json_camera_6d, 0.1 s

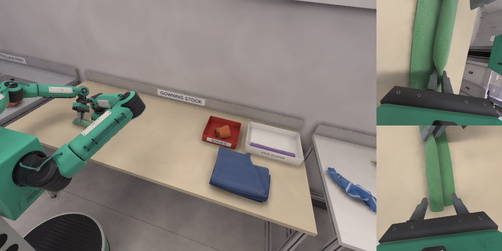R -569 -15 1293, -26 62 74, 30 -68 67, 61. L -737 -26 1354, -2 99 -12, -17 -12 -98, 10. Base. Camera 901, 7 -78 -62
{"right": {"position": [-0.569, -0.015, 1.293], "rotation": [-0.918, -0.396, 0.005, 0.296, -0.678, 0.672], "gripper": 0.061}, "left": {"position": [-0.737, -0.026, 1.354], "rotation": [0.985, -0.003, -0.175, -0.174, -0.119, -0.978], "gripper": 0.010}, "base": [0.000, 0.000, 0.000]}

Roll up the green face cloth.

{"right": {"position": [-0.570, -0.010, 1.292], "rotation": [-0.918, -0.396, -0.001, 0.305, -0.710, 0.634], "gripper": 0.063}, "left": {"position": [-0.738, -0.026, 1.357], "rotation": [0.988, 0.007, -0.153, -0.148, -0.236, -0.961], "gripper": 0.007}, "base": [0.000, 0.000, 0.000]}
